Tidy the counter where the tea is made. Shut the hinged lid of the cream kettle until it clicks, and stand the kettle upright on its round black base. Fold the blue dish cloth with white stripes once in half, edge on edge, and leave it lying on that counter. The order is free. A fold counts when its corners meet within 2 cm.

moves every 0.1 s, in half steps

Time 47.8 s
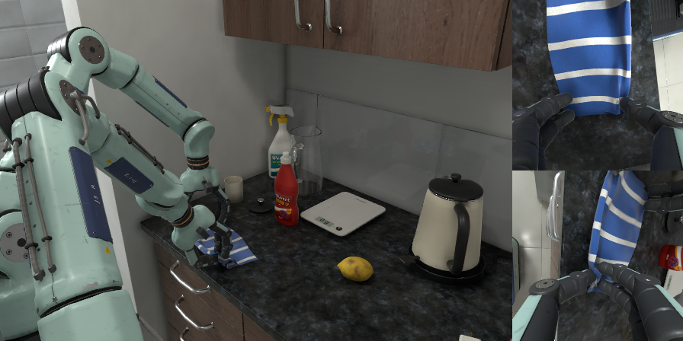C526 R467669483535586538562449560007t500483676i515513677m485513678e421547398 L452669526499600499413498450076t500549677i515450678m485450678e403541484

R495486495 L504484503500506500500i500501500m500501500
R490466488 L507490507502516498500t500499500
R485452483m500502500 L508494512504522499500t500495500i500504500m500504500
R485450481 L508496512504524499500t500494500i500506500m500506500
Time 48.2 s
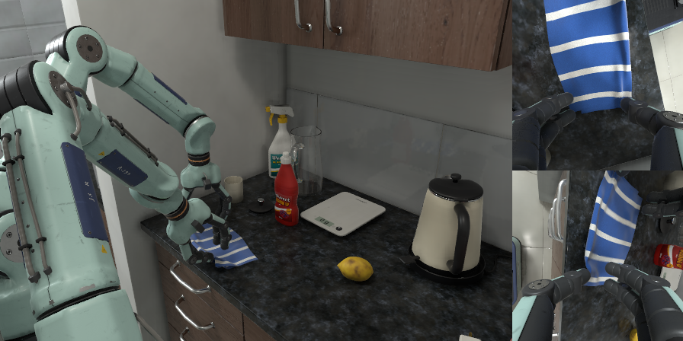C526 R464662481535586538561448560022t500477677i515521678m485522678e420543394 L454667528499600501408500460072t500547677i515453678m485452678e402540483

R489448482 L508498512504524499500t500492500i500508500m500508500
R493446481 L508500512504524499500t500491500i500510500m500510500
R498442479 L508500510504522499500t500490500i500511500m500511500
R503438480 L508502510504522499500t500495500i500505500m500505500
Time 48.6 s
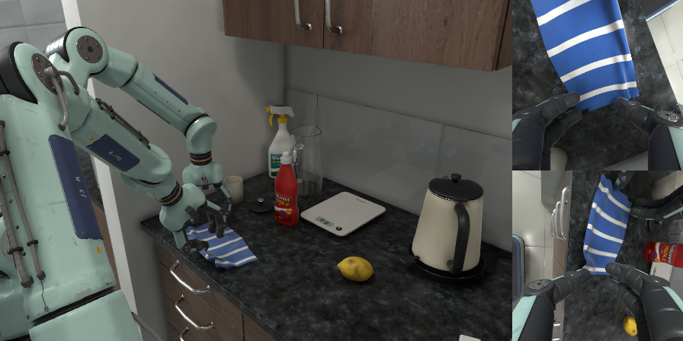C526 R463650477535586538561448560022t500477677i515522678m485522678e420535385 L455667530501600504403501477050t500537677i515464678m485464678e402541484

R508436479 L508504510504522499500t500495500i500505500m500505500
R508434479 L508508512504522499500t500495500i500506500m500505500
R510432479 L508508512505522497500t500495500m500505500
R508434479 L506508511505520497500t500496500i500505500m500505500
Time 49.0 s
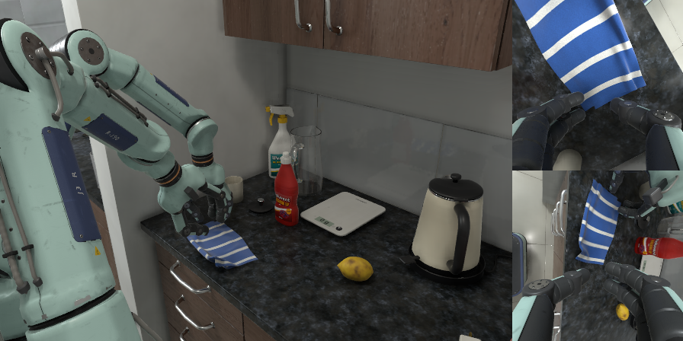C526 R465636472534586538562448560022t500477677i515522678m485522678e424527375 L457669533503600507400503493040t500531677i515470678m485469678e402542485

R507452485 L505506507502514498500t500497499i500502499m500502499
Lt500499500i500501500m500501500
Lm500501500
Li500501500
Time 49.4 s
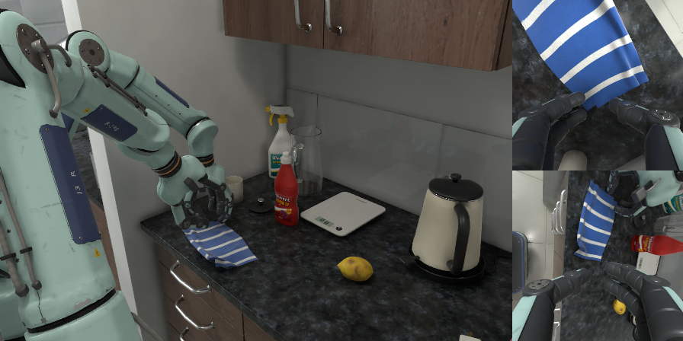C526 R465632471535586538562449560022t500477677i515522678m485522678e425524371 L458669533504600507400504497036t500530677i515471678m485471678e402543486

Li500501500
L502500500500502500500t500501500i500499500
L507504505500504500500i500499500
L509510506500504500500m500499500
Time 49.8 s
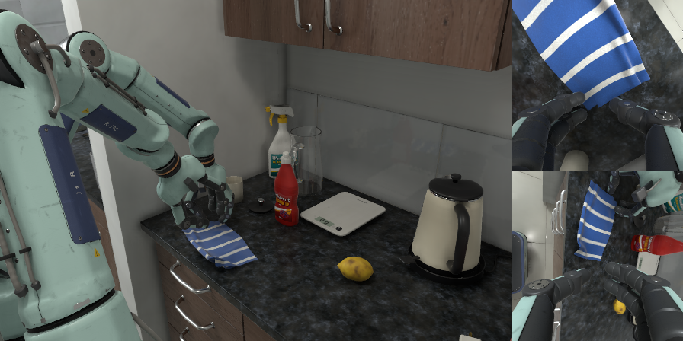C526 R465632471535586538562449560022t500477677i515522678m485522678e425524371 L459670534504600507400504499037t500531677i515471678m485471678e402544486

L508512503
L502510502500502500500
L500508502
L500508500t500499500i500501500
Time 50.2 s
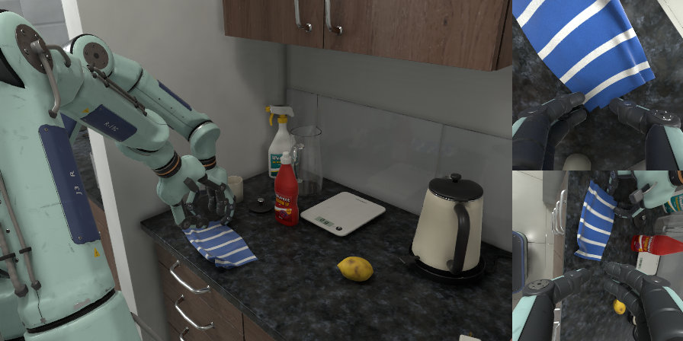C526 R465632471535586538562449560022t500477677i515522678m485522678e425524371 L459672534504600507400504500038t500531676i515471678m485470678e403545488

L500504500500502500500t500496499i500503499m500502499
L500504500500504500500t500493498i500505499m500505499
L502504500500508498500t500491498i500507499m500506499
R500498500 L502502500500510498500i500505499m500506499
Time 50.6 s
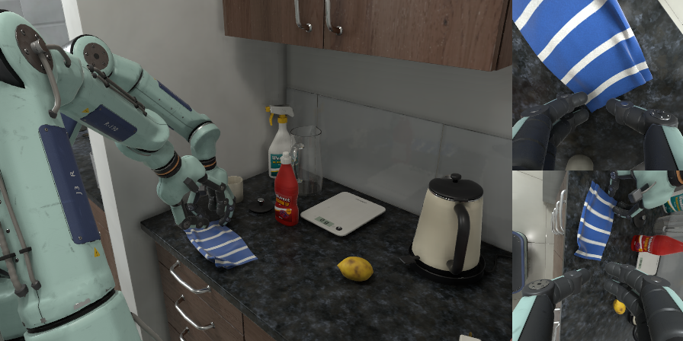C526 R465632471535586538562449560022t500477677i515522678m485522678e425524371 L459672535504600507400504504026t500524675i515476677m485475677e403546488

L500502500500512498500t500494499i500505499m500505499
L500500500500512500500t500495499i500504499m500505499
L502500500500514500500i500504500
L502500502500514498500t500497500i500504500m500503500
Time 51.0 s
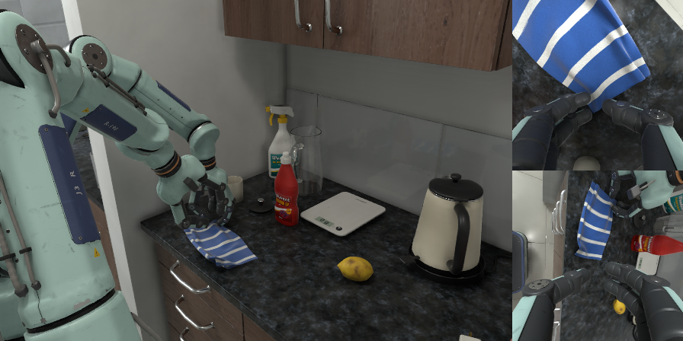C526 R465632471535586538562449560022t500477677i515522678m485522678e425524371 L460673535505600506401504514015t500518674i515481676m485480676e402546488

hold
Lt500500501i500501500m500501501
Lt500501501m500500501
Lt500502501i500499501m500499501
Lt500502501
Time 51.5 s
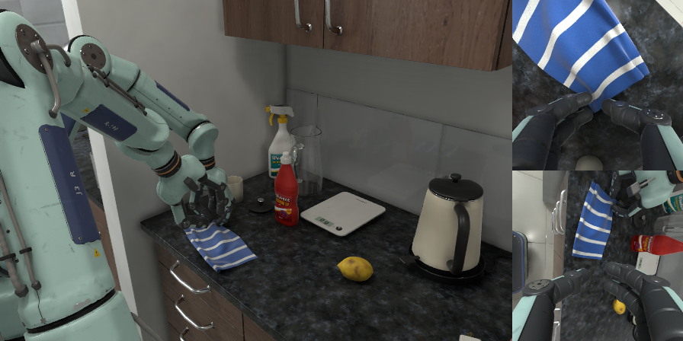C526 R465632471535586538562449560022t500477677i515522678m485522678e425524371 L459672535506600506401505516014t500518675i515482677m485481677e401546489

Lt500502501i500499501
hold
L500500500t500502501
L500486498
L500468498t500502501i500499500
L494452497500496502500t500502501i500498501m500498501
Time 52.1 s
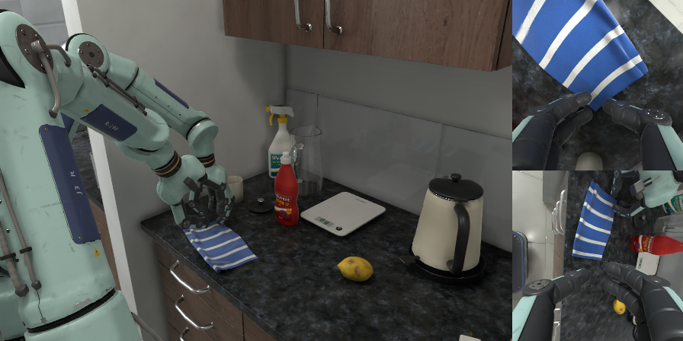C526 R465632471535586538562449560022t500477677i515522678m485522678e425524371 L459669535506600506401505516016t500520676i515481677m485481677e400544488

L487446496498490502500t500503501
L473440493496478501500t500506501i500494501m500495501
L461434489493470503500t500502500i500498500m500499500
L455428488493466503500t500504500i500496500m500496500
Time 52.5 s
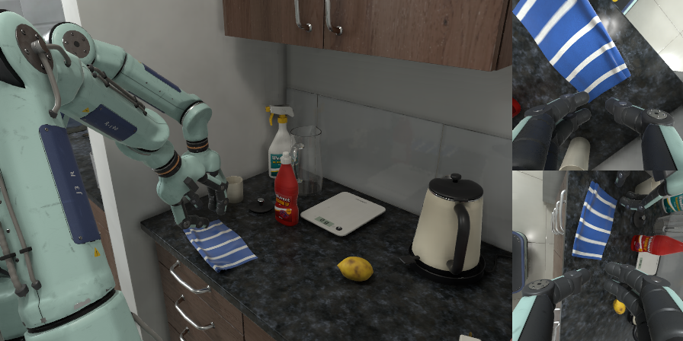C526 R465632471535586538562449560022t500477677i515522678m485522678e425524371 L454657533504600505400504502025t500524677i515477678m485477678e395537482

L454428486493464505500t500501500i500499500m500499500
L454430486493464505500t500504500i500496500m500496500
L455432488493466505500t500506500i500494500m500494500
L471456493495478503500t500509500i500491500m500490500
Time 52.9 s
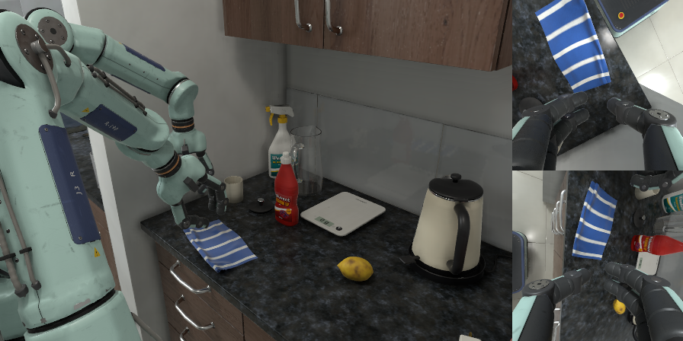C526 R465632471535586538562449560022t500477677i515522678m485522678e425524371 L444642530501600501403501476032t500528677i515473678m485474678e388530474

L488482498t500511500i500489500m500489500
L500500500t500509500i500491500m500491500
hold
hold
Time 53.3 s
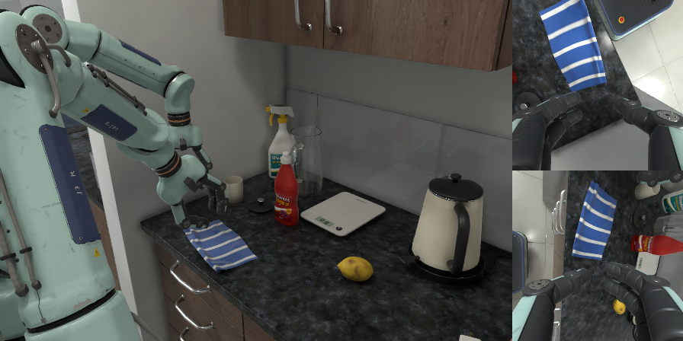C526 R465632471535586538562449560022t500477677i515522678m485522678e425524371 L443640530500600500404501473054t500539677i515463679m485463678e388529473

L530520479497494504500t500495500i500504500m500504500
L562540458497490508500t500496499i500503499m500503499
L578552449496490510500t500499500i500502500m500501500
L576550448496488510500t500498500i500503500m500503500
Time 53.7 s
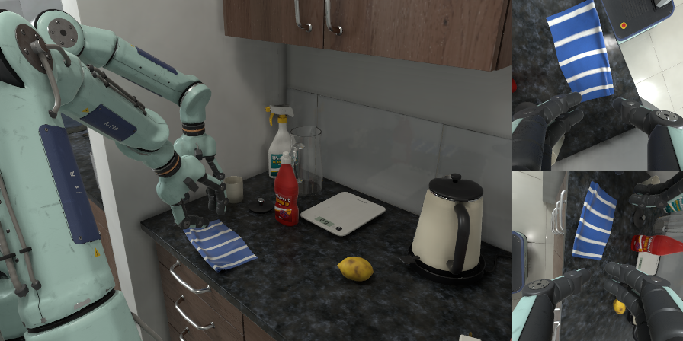C526 R466632471535586538562449560022t500477677i515522678m485522678e425524371 L453646523496600498406496467049t500536676i515465678m485465678e396532476

L574550448497488508500t500495500i500506500m500506500
L574548450497488508500t500491500i500510500m500510500e566532516
L574548450497488508500t500489500i500511500m500511500
L571550452497490508500t500489500i500512500m500511500
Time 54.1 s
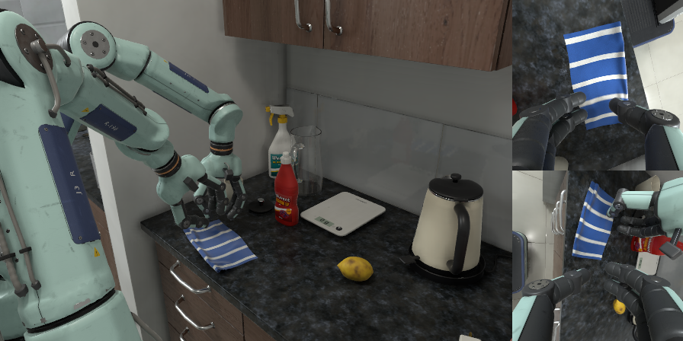C526 R465632471535586538562449560022t500477677i515522678m485522678e425524371 L468657513490599495409489459032t500528677i515474678m485474678e411539479

L560550460499492506500t500489500i500512500m500511500
L544548471499494504500t500499500i500501500m500501500
L523546484t500496499i500504499m500503499
L509544494t500498500i500503500m500502500
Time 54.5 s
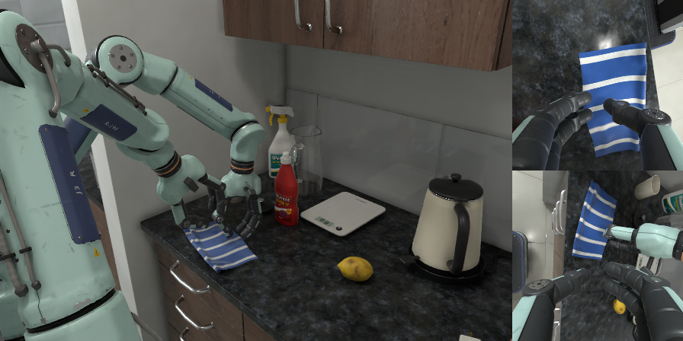C526 R465632471535586538562449560022t500477677i515522678m485522678e425524371 L478667506486599493412485455017t500521676i515482678m485481678e423546480

L502532498t500495500i500505500m500505500
L500518500t500496500
Lt500498499i500502499m500501499
L498502500t500495498i500505498m500504498
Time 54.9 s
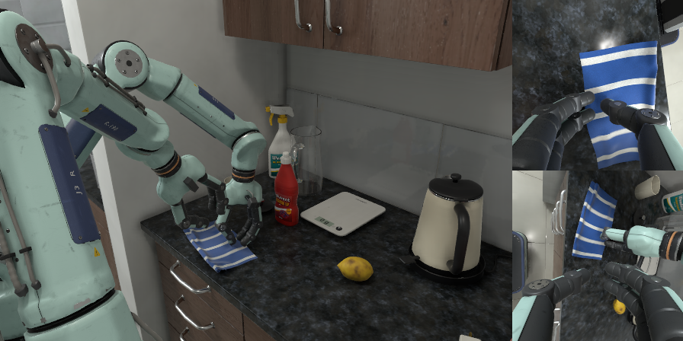C526 R465632471535586538562449560022t500477677i515522678m485522678e425524371 L478672506487599493412485455007t500516676i515487678m485485678e424548481

L496502497t500501500i500501500m500499500
L492502497t500498500i500502500m500502500
L491500494t500496499i500503499m500503500
L491500494t500493497i500504498m500505498
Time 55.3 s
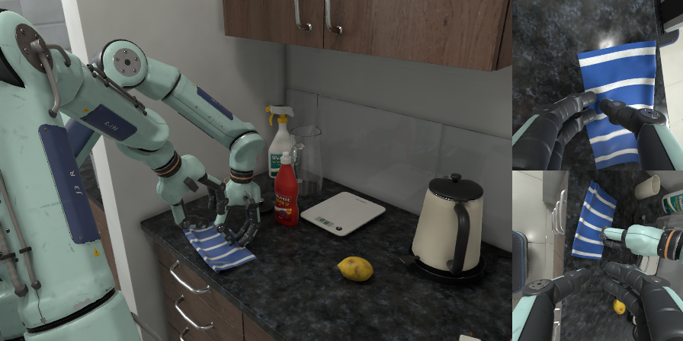C526 R465632471535586538562449560022t500477677i515522678m485522678e425524371 L477672505487599493412485455002t500513675i515489677m485487677e423547481

L491500494t500494498i500504499m500504499
L491500494t500498500i500502500
Lt500501501i500500501m500500501
hold
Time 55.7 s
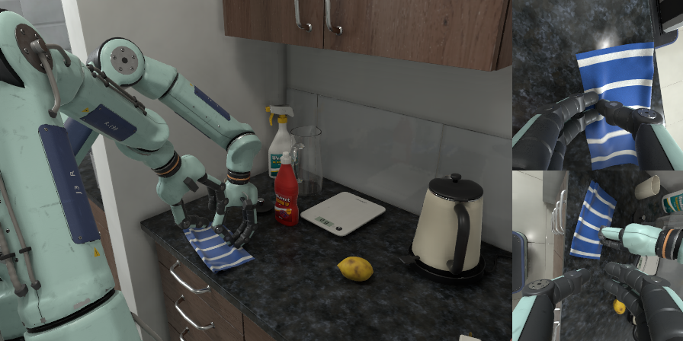C526 R465632471535586538562449560022t500477677i515522678m485522678e425524371 L475672504487599493412485455000t500508674i515492676m485491676e422547481

L500500500t500502501i500499501m500499501
Lt500502502m500499501
Lt500503502
Li500499500
L496500497500500498500i500498500m500499500
L490500496503500494500
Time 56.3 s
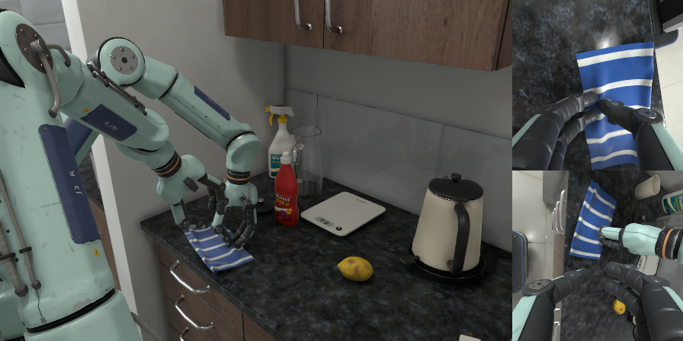C526 R465632471535586538562449560022t500477677i515522678m485522678e425524371 L475672504487599494412486455000t500512676i515491677m485489677e422546480

L489502494503498492500t500504501i500495501m500496501
L489502494504500490500t500505501i500495501
L491502494503500492500i500495501m500495501
L491502494503500492500t500503500i500495501
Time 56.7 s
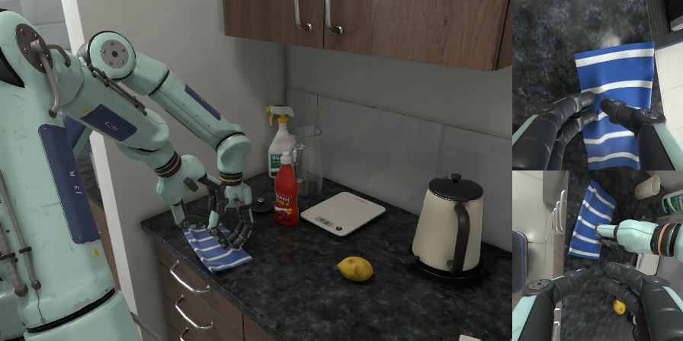C526 R465632471535586538562449560022t500477677i515522678m485522678e425524371 L473672503493600496411492455007t500516677i515486678m485486678e418543480

L493502495503500494500t500502500i500494501m500495501
L493502495
L492504497t500503499i500494500m500494500
L492504497500500500500t500502500
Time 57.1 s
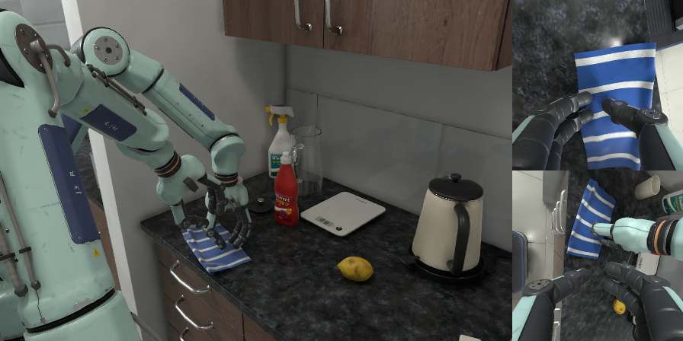C526 R465632471535586538562449560022t500477677i515522678m485522678e425524371 L472672502496600498411496454014t500518677i515482678m485482678e416541479

L491504494500500498500t500503500i500495500m500494500
L491502494i500496500
L490502496t500506500i500493501m500493501
L492502497t500506500m500495501
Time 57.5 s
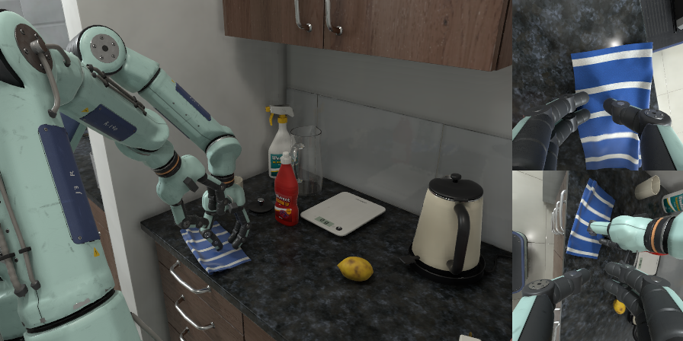C526 R465632471535586538562449560022t500477677i515522678m485522678e425524371 L470672501498600498411497454023t500521677i515476678m485476678e414540478

L492504497500500500500t500506500i500494500m500494500
L492504497t500502500m500496500
L492504497t500504500i500493500m500493500
L492502497t500503500m500495501
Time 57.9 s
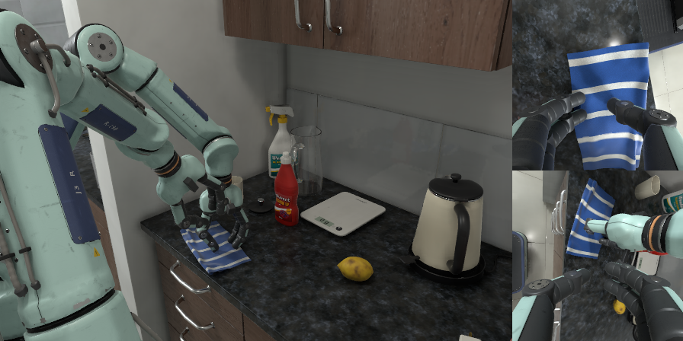C526 R465632471535586538562449560022t500477677i515522678m485522678e425524371 L469672501498600499411498454034t500527677i515471678m485470678e413539478

L490502496500500500500t500506500i500492500m500493501
L492504497t500503500i500495500m500495501
L492504497t500505500i500495500m500493500
L492504497t500503500i500501500
